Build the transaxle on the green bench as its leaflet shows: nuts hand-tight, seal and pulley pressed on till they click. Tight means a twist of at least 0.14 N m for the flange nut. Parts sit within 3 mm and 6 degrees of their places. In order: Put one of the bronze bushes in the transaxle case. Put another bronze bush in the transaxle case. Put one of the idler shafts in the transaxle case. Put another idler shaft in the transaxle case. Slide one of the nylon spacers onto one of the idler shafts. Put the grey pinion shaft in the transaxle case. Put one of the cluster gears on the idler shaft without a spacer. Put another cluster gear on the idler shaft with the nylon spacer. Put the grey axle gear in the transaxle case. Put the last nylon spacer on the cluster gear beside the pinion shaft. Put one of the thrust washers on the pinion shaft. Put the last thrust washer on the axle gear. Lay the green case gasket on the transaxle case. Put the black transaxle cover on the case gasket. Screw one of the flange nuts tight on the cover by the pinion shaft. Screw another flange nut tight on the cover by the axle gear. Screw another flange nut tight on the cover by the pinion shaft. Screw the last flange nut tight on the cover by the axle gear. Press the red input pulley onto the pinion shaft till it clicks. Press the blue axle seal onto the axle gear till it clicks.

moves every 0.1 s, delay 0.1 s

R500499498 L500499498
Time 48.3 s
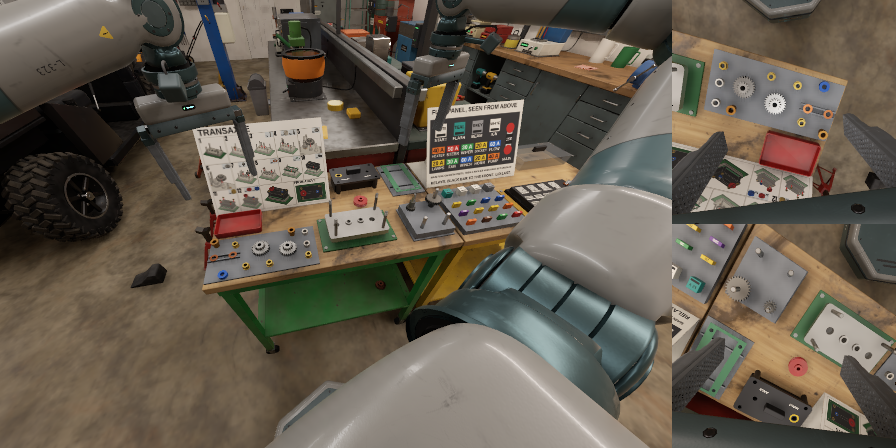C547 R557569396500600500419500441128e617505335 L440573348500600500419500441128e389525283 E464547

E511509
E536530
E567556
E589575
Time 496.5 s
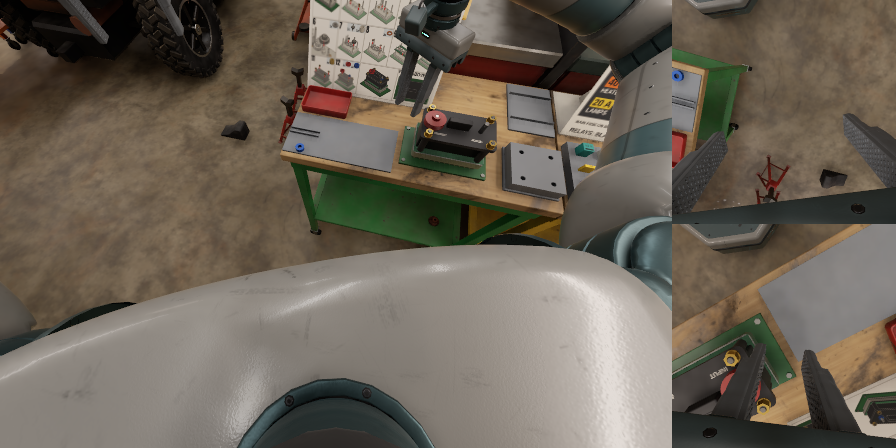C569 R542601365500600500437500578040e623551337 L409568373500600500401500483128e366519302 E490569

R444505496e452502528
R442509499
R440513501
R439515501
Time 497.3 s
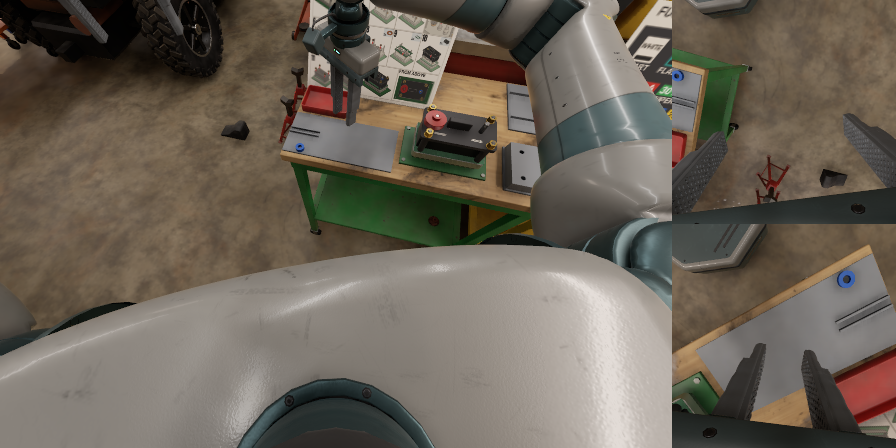C569 R504608364500600500437500578040e589554353 L409567373500600500401500483128e366518302 E490569

R438518501
R441518500e442508506
R453521499
R467524498
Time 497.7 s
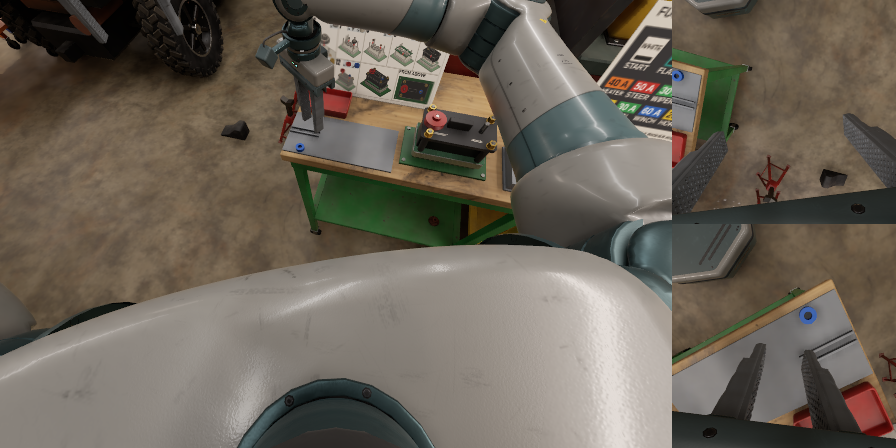C569 R484614365500600499437501578040e570558357 L409568373500600500401500483128e366519302 E490569

R478527498
R483528498
R488524499
R493519500
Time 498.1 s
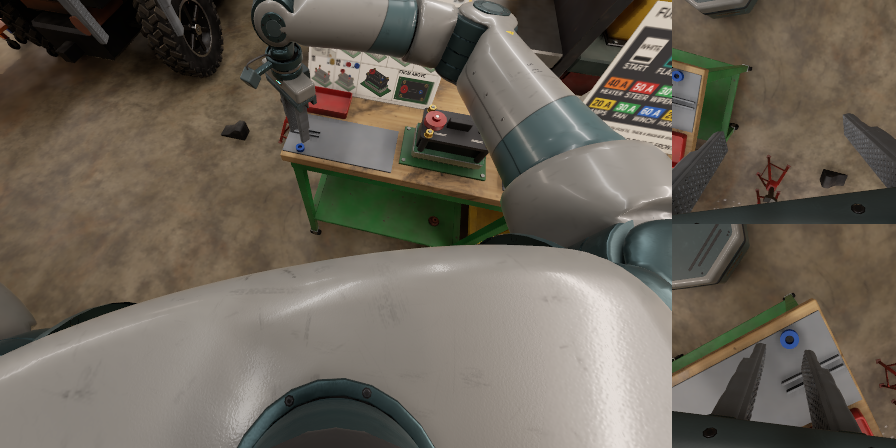C569 R476623365500600500437500578040e561562357 L409568373500600500401500483128e366519302 E490569

R497515500
R500513500
R501508500
R501504500
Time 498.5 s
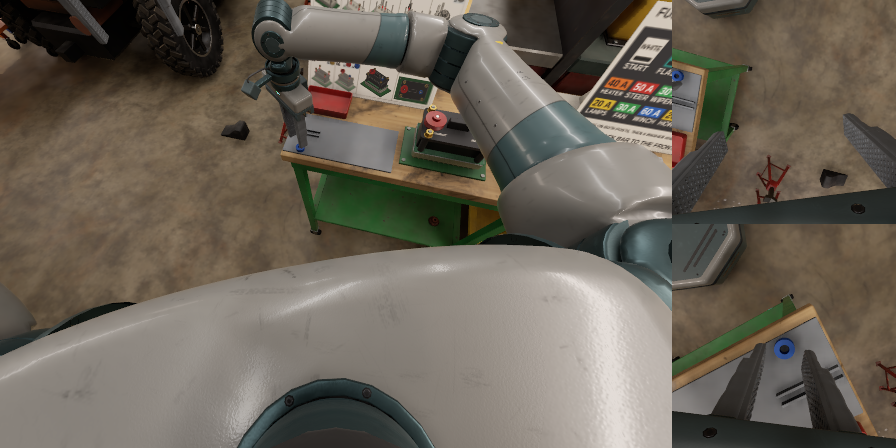C569 R474629365500600500437500578040e559566356 L409568373500600500401500483128e366519302 E490569

hold
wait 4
R502499499
R503499499
hold
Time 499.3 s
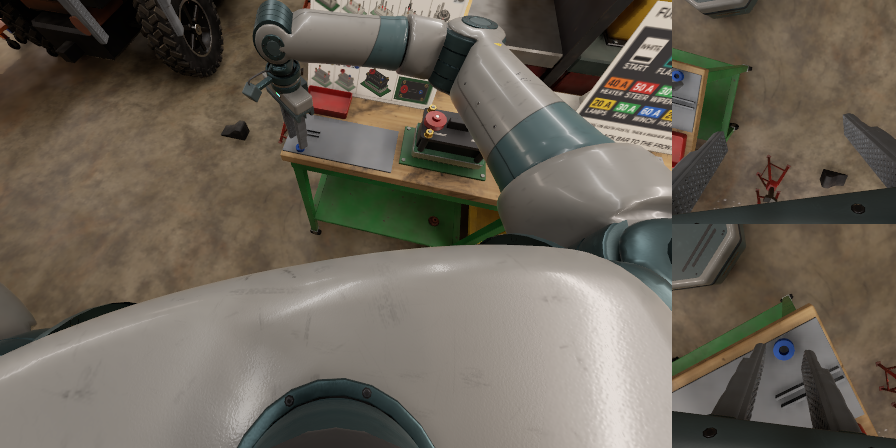C569 R474629365500600500437500578040e559567356 L409568373500600500401500483128e366519302 E490569

hold
hold
hold
R500505500
R500510500
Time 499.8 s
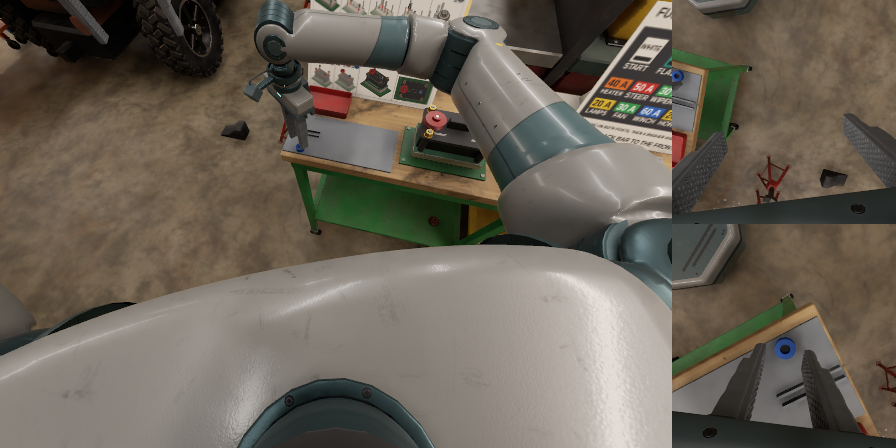C569 R475629365500600500437500578040e559567356 L409568373500600500401500483128e366519302 E490569

R500515500500500499500
R500515500500500499496
R500513500
R500509500
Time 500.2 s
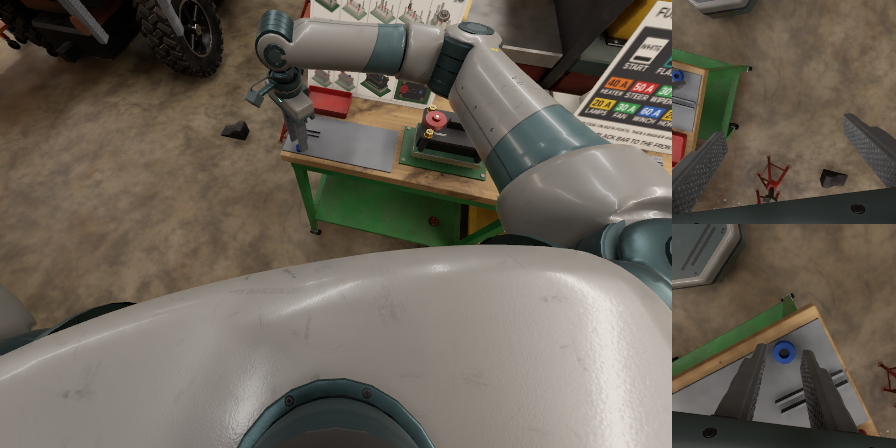C569 R474633365500600500437500578036e558569355 L409568373500600500401500483128e366519302 E490569

R500507500
R501505500
R501504499
hold
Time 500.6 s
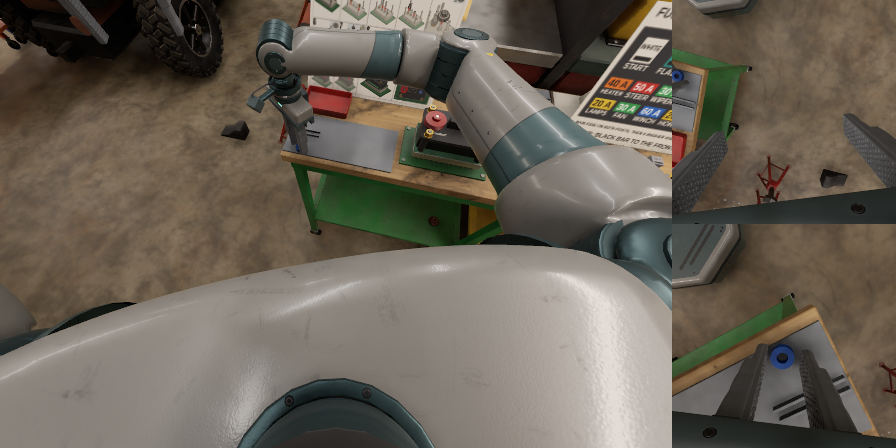C569 R474637366501600500437500578036e558571355 L409568373500600500401500483128e366519302 E490569

R501500499
hold
hold
R501499499500500500495
hold
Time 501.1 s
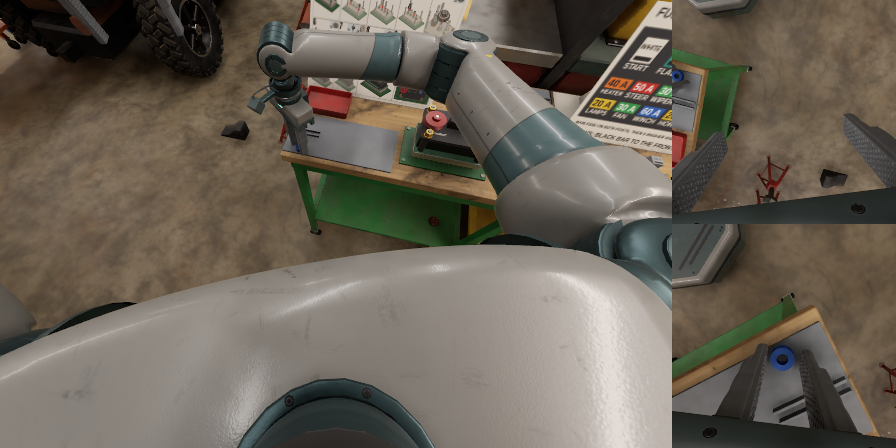C569 R474637366501600500437500578031e558571355 L409568373500600500401500483128e366519302 E490569

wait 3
R502499498
R502499498500500500469
hold
hold
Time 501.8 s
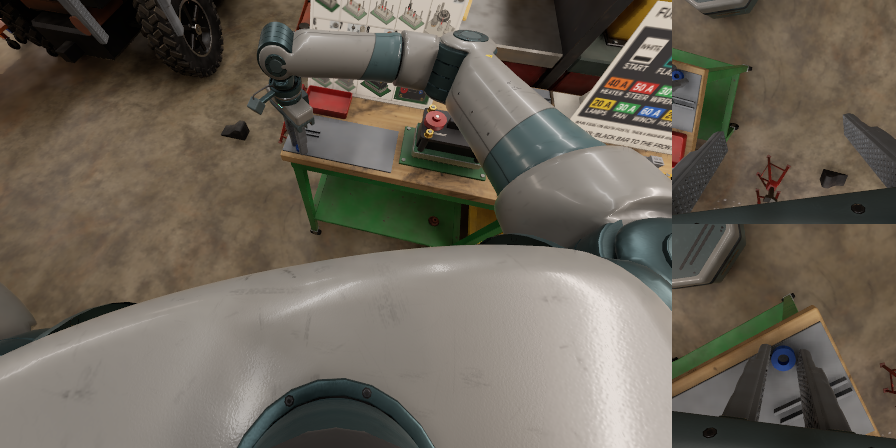C569 R474637365501600500437500578025e558571355 L409568373500600500401500483128e366519302 E490569

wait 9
R501491499
R502483499
R509470499e508482504
R517462498
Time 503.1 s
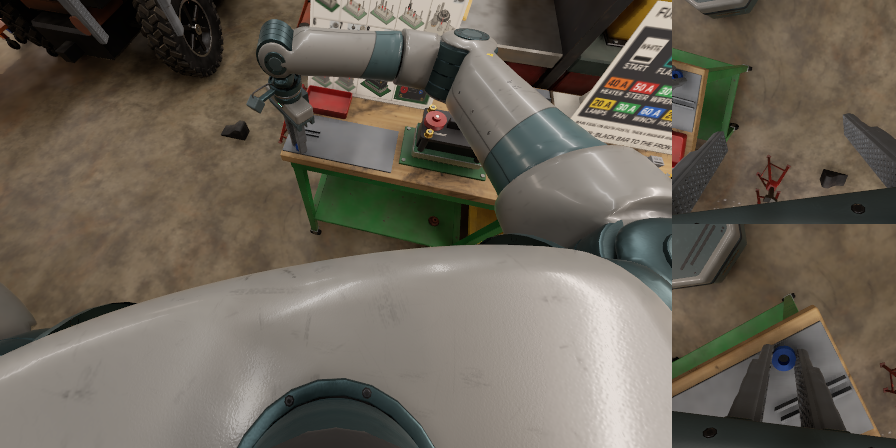C569 R474635365501600500437501578025e558570355 L409568373500600500401500483128e366519302 E490569

R525455498
R528453498
R529452499
R529453499
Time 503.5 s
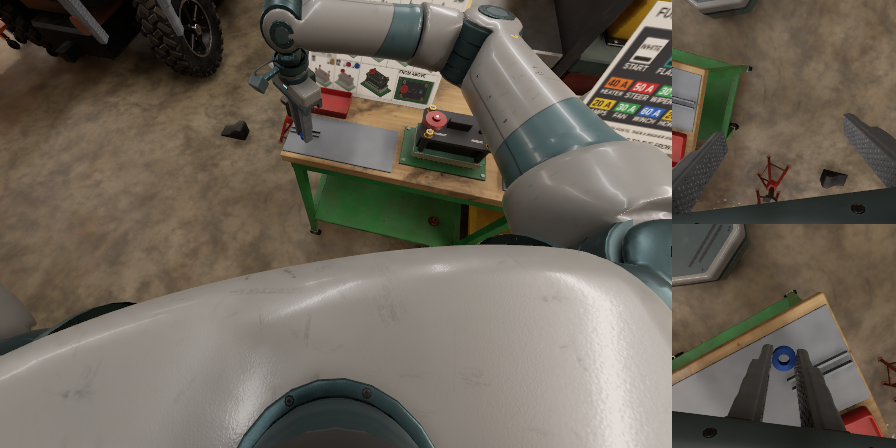C569 R480622365500600501437500578025e565562357 L409568373500600500401500483128e366519302 E490569

R536462498
R546473497e543485496
R554483496
R558486497
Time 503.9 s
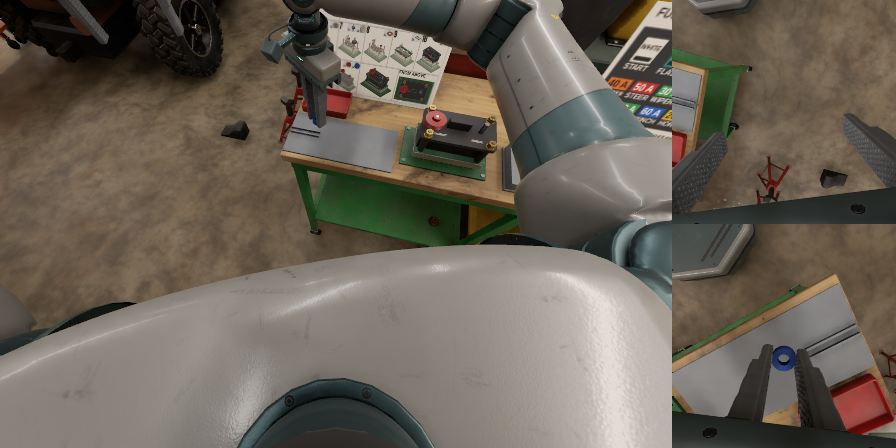C569 R491609365500600500437500578025e575556357 L409568373500600500401500483128e366519302 E490569

R558487497
R557487497
R556488496
R556488496
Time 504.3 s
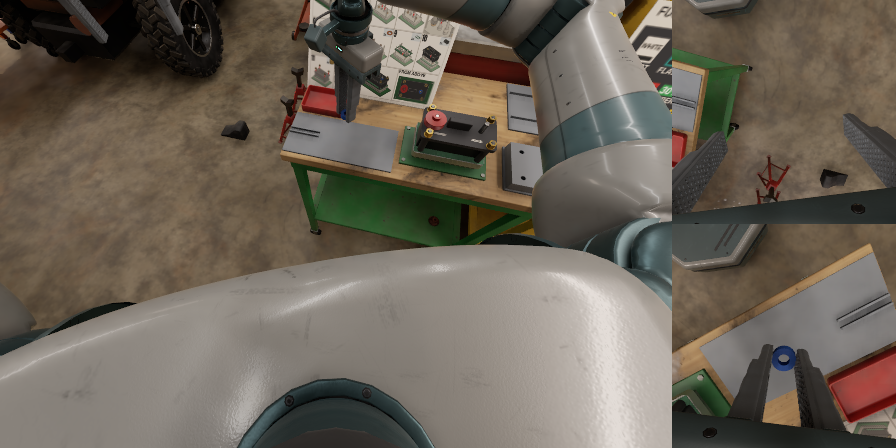C569 R509605364500600500437500578025e592553353 L409567373500600500401500483128e366518302 E490569

R557488495
R558489494
R560491494
R563494495e554495467
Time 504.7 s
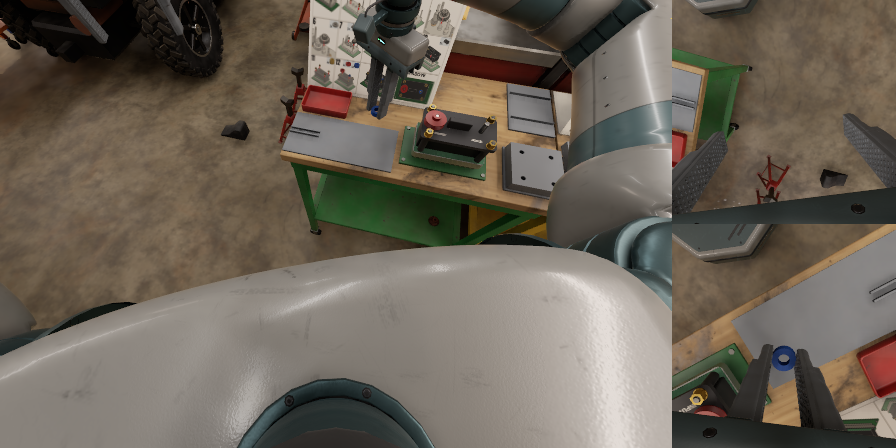C569 R530601362500600500437500578025e613551343 L409567373500600500401500483128e366518302 E490569

R566498495
R568499495
R570499494
R570498494
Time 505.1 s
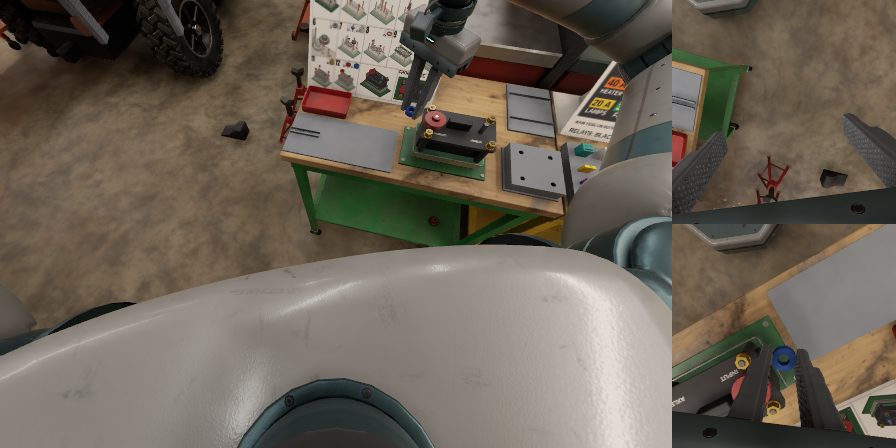C569 R548601361500600500437500578025e627550334 L409568373500600500401500483128e366519302 E490569

R570497494
R570497495
R569497496
R566498497
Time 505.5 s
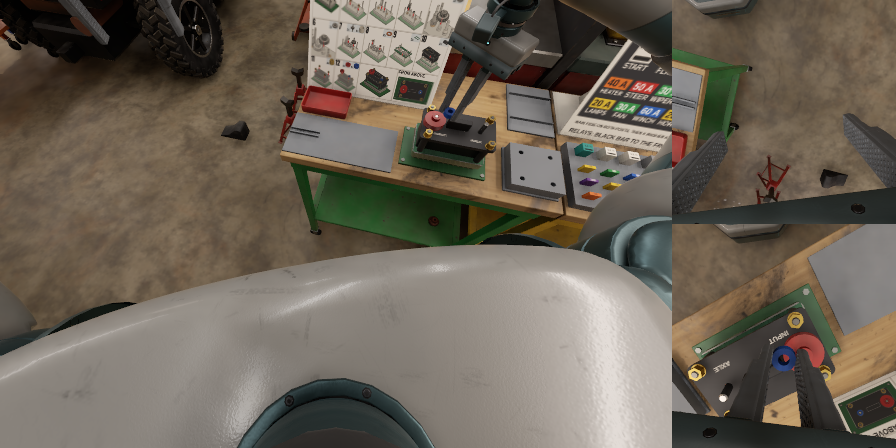C569 R571600360500600500437500578025e643550317 L409568373500600500401500483128e366519302 E490569

R557502497
R544506497
R528508498
R515507499
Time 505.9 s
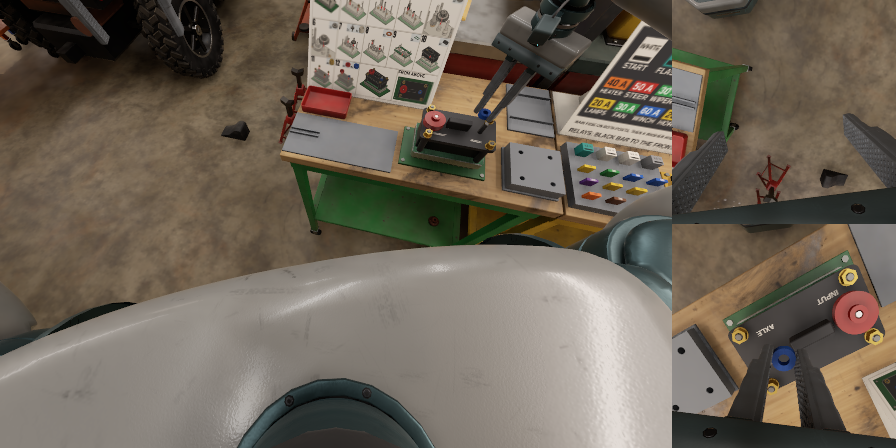C569 R591601359500600500437500578025e652549303 L409568374500600500401500483128e365519303 E490569

R506506499
R502505499
R501505498
R501504498
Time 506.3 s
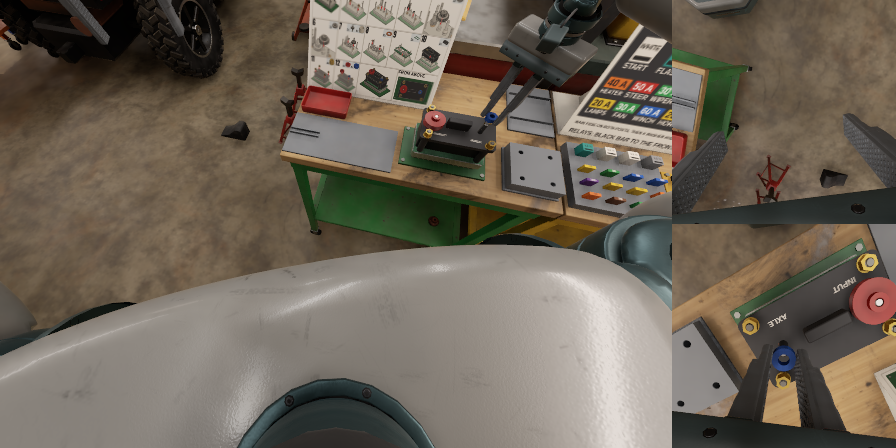C569 R595603359501600500437501578025e654549300 L409568374500600500401500483128e366519303 E490569

hold
R500501499
hold
hold
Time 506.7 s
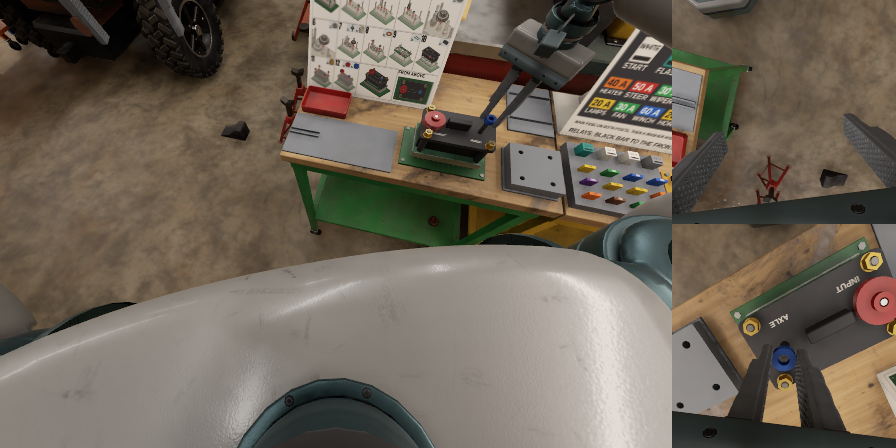C569 R595605359501600500437500578025e654549299 L409568374500600500401500483128e365519303 E490569

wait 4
R498499498
hold
hold
R499498499
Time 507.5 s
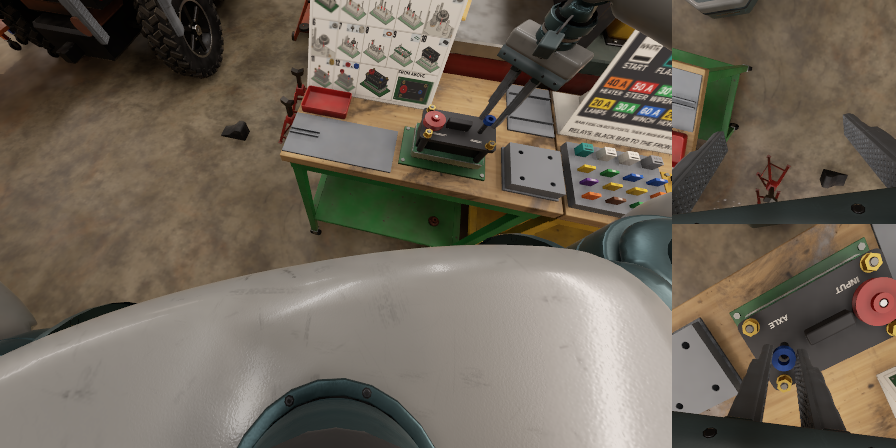C569 R595605359501600500437501578025e654549299 L409568374500600500401500483128e366519303 E490569

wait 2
R499500499
hold
R500501499
R500501499
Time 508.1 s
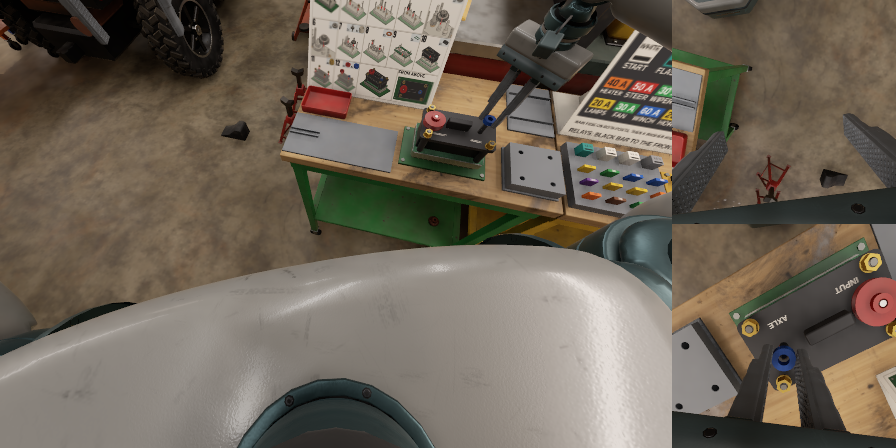C569 R595605359501600500437501578025e654549300 L409568374500600500401500483128e366519303 E490569

R500502500
hold
hold
R500500499
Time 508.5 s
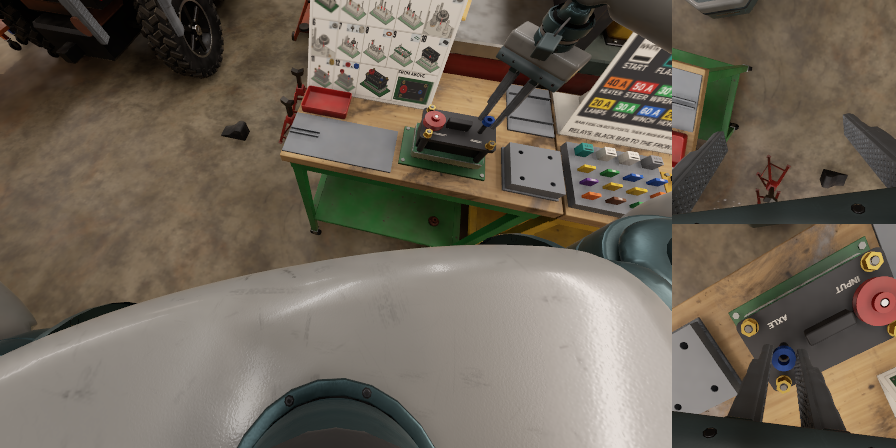C569 R595606359501600500437501578025e654549300 L409568374500600500401500483128e365519303 E490569

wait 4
R499500499
R499501499
R499502499
hold
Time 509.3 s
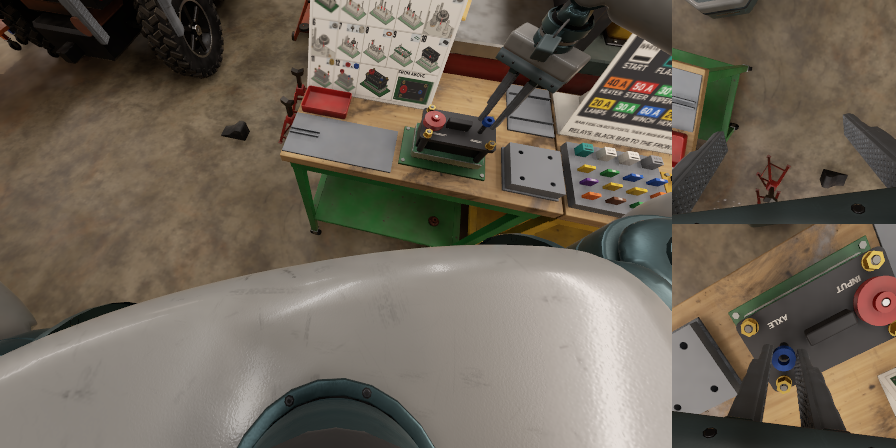C569 R595607359501600500437501578025e654550299 L409568374500600500401500483128e366519303 E490569

R499501499
R499502499
hold
R500503499
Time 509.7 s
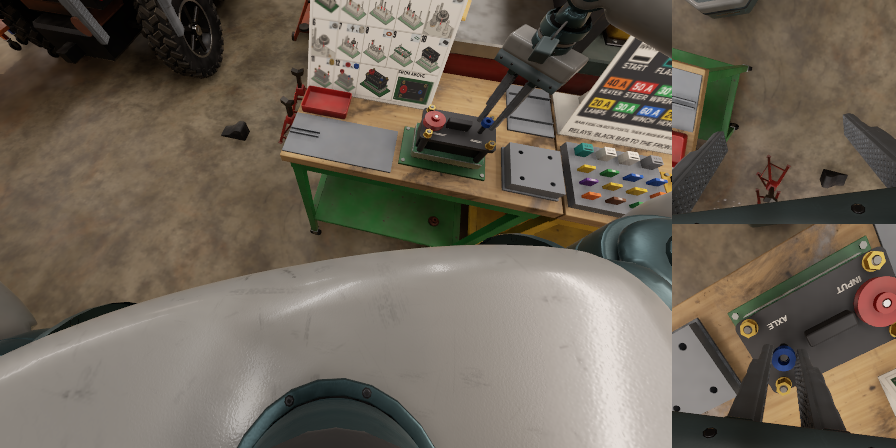C569 R595608359501600500437501578025e654550300 L409568374500600500401500483128e366519303 E490569

hold
R500501499
hold
hold
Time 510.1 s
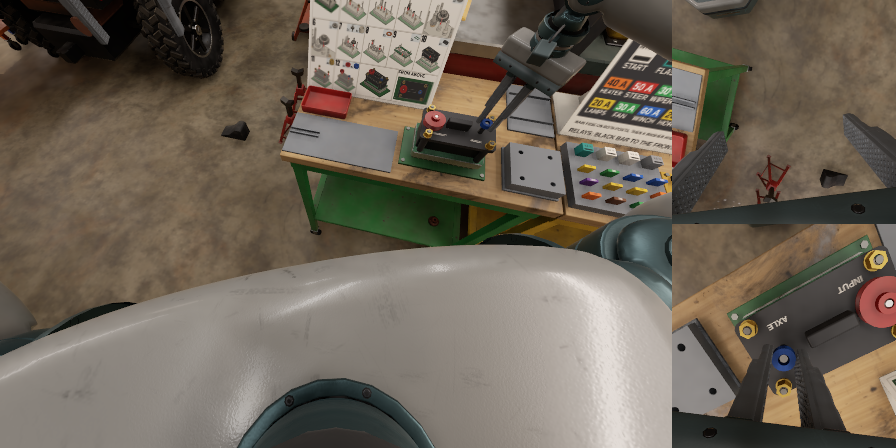C569 R595608359501600500437501578025e654550299 L409568374500600500401500483128e366519303 E490569

hold
R500501499
R500503499
R500504499
R500505499
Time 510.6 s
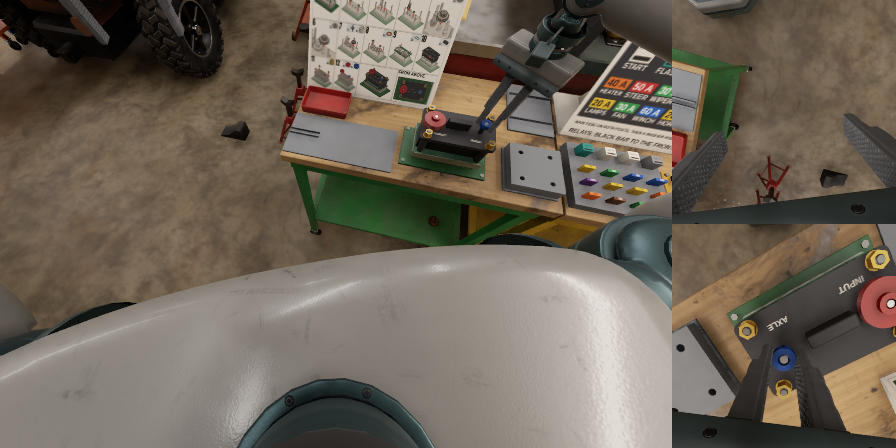C569 R595609359501600500437501578025e654550299 L409568374500600500401500483128e366519303 E490569

R500505499
R500505499
R500504499
R500504499
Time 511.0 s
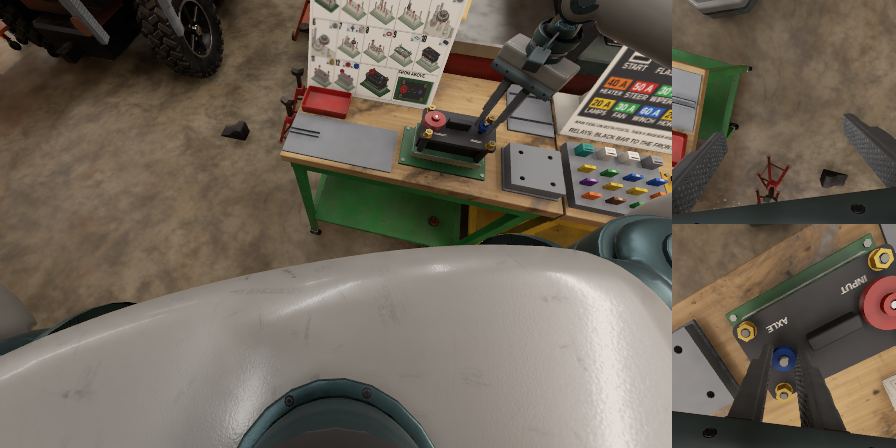C569 R595611359500600500437500578025e655551299 L409568374500600500401500483128e366519303 E490569

R500504500
R500504500
R500503500
hold
